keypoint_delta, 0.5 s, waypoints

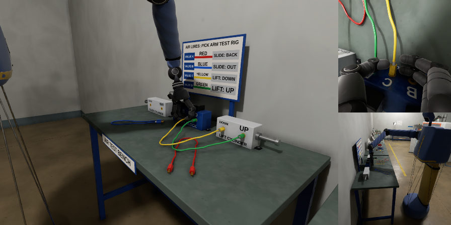R 90 296 966, 22 94 -25, -61 33 71, 21, tips 0 -22 159, 15 21 160, -15 22 160. Base. Camera 336, 0 25 97, 100 0 0

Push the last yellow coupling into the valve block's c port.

R501501499495502504504497494t500499500i500495500m500494500 B500501500
